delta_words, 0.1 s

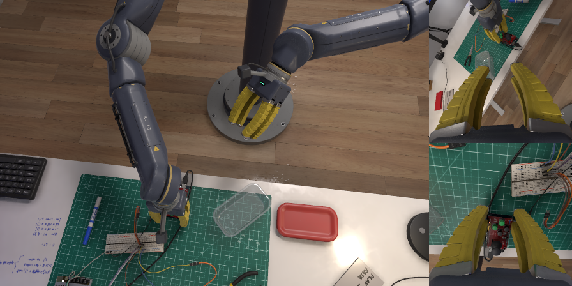R -141 859 129, -3 99 -17, -99 0 15, 49. L 56 689 329, -51 61 -61, -50 36 78, 41. Camera 882, -2 92 39, 100 2 0

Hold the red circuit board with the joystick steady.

R up 1 away 1 tipaway 0 close 8 L left 1 down 1 close 1
